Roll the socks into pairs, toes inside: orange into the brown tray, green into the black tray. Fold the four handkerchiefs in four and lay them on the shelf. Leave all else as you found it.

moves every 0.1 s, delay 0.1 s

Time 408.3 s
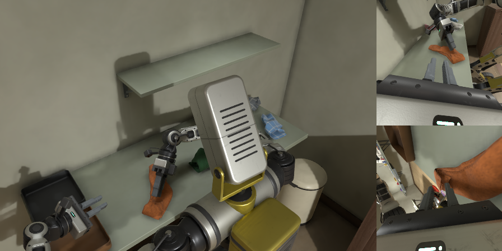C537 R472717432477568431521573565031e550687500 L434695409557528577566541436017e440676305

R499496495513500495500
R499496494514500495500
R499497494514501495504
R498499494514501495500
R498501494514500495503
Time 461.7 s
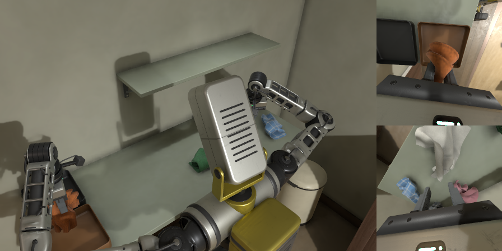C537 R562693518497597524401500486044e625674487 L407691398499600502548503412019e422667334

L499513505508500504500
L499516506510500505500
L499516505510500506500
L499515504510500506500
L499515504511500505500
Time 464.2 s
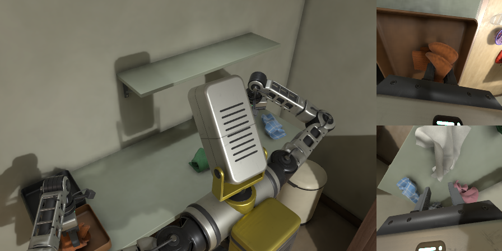C537 R562693518497597524401500486044e625674486 L413722388512596476546473415019e423674330

L499503502490500495500
L498502503489500494500
L498502504490500494500
L498502503492500496500e496495519
L499501502494500498500
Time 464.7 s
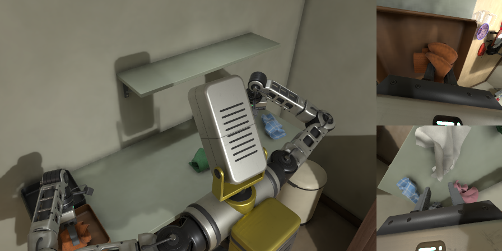C537 R562693518497597524401500486044e625674486 L412723390521589461543455421019e419673342

L499500502497500499500
hold
hold
hold
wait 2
L499499501501500500511e500496501
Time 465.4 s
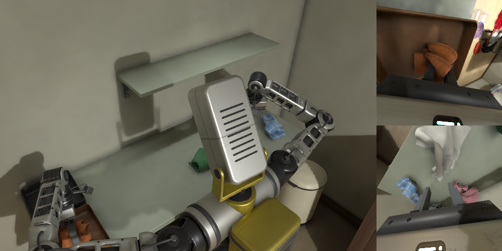C537 R562693518497597524401500486044e625674487 L411723390522588459542453423024e419673344

L499498501501501500521e500495501
L499497502e500495502
L499498502501500500510e500495502
L499497502e501493500
L498497502501500500510e501493500
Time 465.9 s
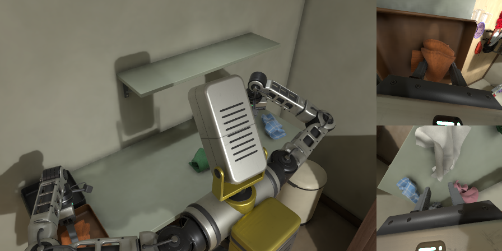C537 R562693518497597524401500486044e625674486 L411721391522589460542454421060e419669344

L499497502e500495503
L499498502500500501510e500496502
L499498502e500497502
L499498502501500500510e501494500
L498497502501500500500e501495500
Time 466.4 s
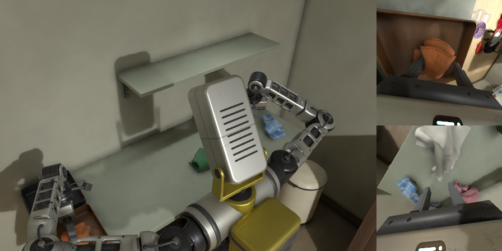C537 R562693518497597524401500486044e625674486 L410720392521589461542455421080e419667345

L498497502501500500510
L499497503
L499497503500500501504
hold
L500498500501500500500
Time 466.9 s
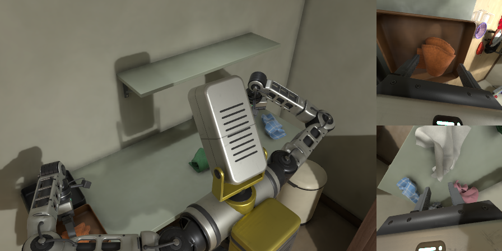C537 R562693518497597524401500486044e625674487 L409719394520590461542456421094e419666346

L500492501503500501500
L500486502505500502500e502493494
L500482503506500503500
L500480504506500504503
L500478504507500504500
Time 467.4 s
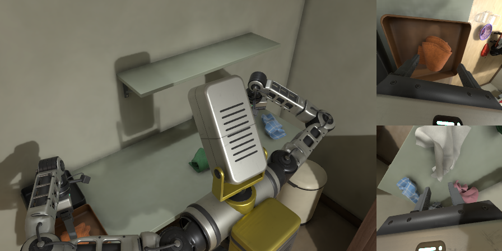C537 R562693518497597524401500486044e625674486 L409711395516594470544466417097e420663342

L499477504508500504500
L500477504508500504500
L500479504507500503500
L500487503504500502500
hold
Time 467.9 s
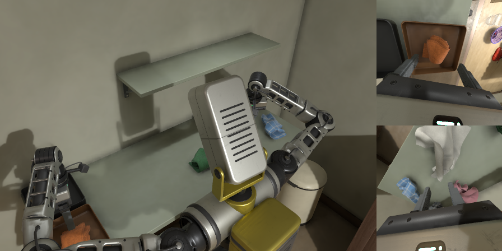C537 R562693518497597524401500486044e625674486 L409700397509598482546480414097e422661339

hold
hold
L505501503500502502500
L510502508501504505500
L516502512501506508500
L520502515501508510500
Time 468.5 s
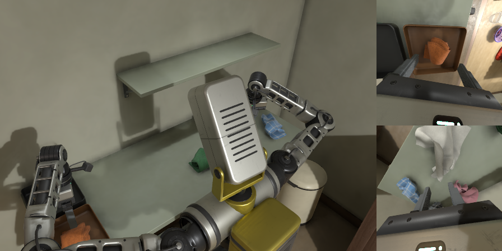C537 R562693518497597524401500486044e625674486 L413701400501598482542484411097e422661340

L522502517502509511500e500492508
L523502517502509511500e500491510
L523502517502509510500e500490513
L522503517502509510500
L522502517502508511500
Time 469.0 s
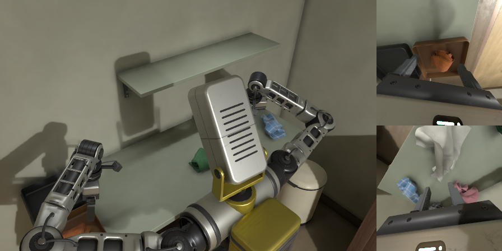C537 R562693518497597524401500486044e625673486 L424702409480597487530493405097e422655347

L522502516502508510500
L518501513502507508500
L512501509501505506500
L507501505
hold
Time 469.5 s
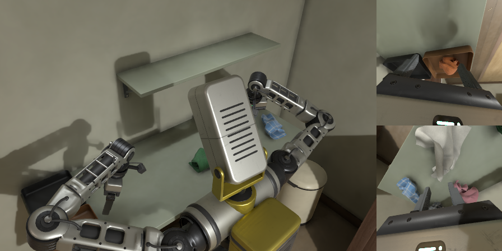C537 R562693518497597524401500486044e625673486 L434703416463593493518499402097e422652356

hold
hold
L504500504500504500500
L509500508500508499500
L514500511499512498500
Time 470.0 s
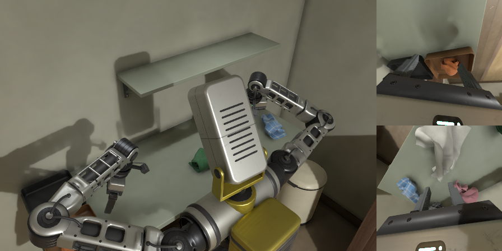C537 R562693518497597524401500486044e625673486 L437703419464593495510499401097e422651357

L517500514498515497500e503494512
L519500515498517497500
L520500515499517497500
L520500516499516496500
L520500515499516496500
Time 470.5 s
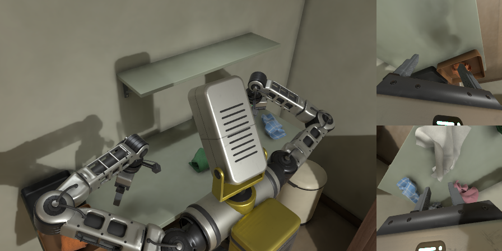C537 R562693518497597524401500486044e625674487 L447703427470595503479496402097e423649365

L520500515499517497500
L519500515499517497500
L519500515498516497500
L519500515498516497500
L520500515499516497500
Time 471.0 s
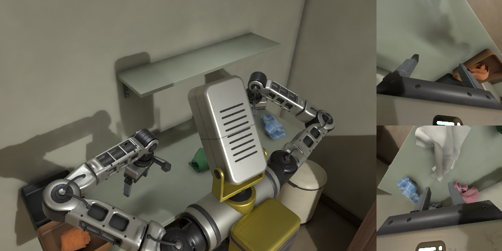C537 R562693518497597524401500486044e625674487 L457703435476597508451496413097e425649374

L520501515499517497500e505498515
L520500515499517497500
L519500514499516497500
L519501514499516496500
L520500514498517496500
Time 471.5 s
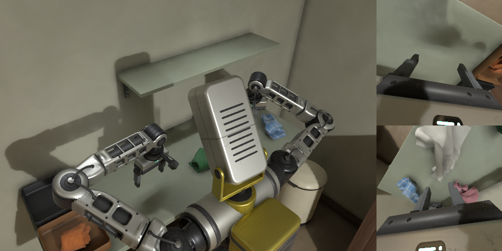C537 R562693518497597524401500486044e625674487 L468703443486598512426498433097e427650383

L520500514499517497500
L519500515499516498500
L519500514499516498500
L519500514498516499500
L518501514498517500500
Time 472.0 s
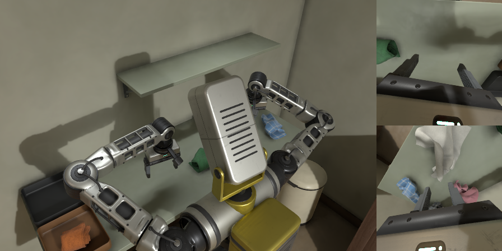C537 R562693518497597524401500486044e625674487 L480703452494599512407499463097e432652393

L518501514499517501500
L518501514499516502500e514497518
L517501515499516502500
L517501515499517502500
L517501515498517501500
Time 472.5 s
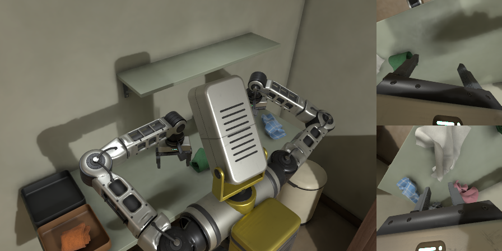C537 R562693518497597524401500486044e625674487 L489703460495599511400495495097e439652404

L517501515498516502500
L516502516499516502503
L516502516499517501500
L516502516499517501500
L516502516499516502500
